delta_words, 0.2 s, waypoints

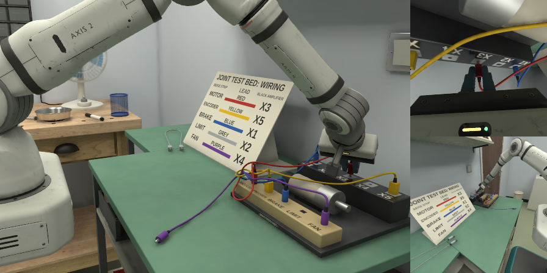R 344 280 794, 38 70 60, -85 0 53, 13. Base. Camera 372, 0 26 97, 100 -1 0

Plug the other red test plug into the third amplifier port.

R left 1 down 8 tipaway 0 close 13 B500500500
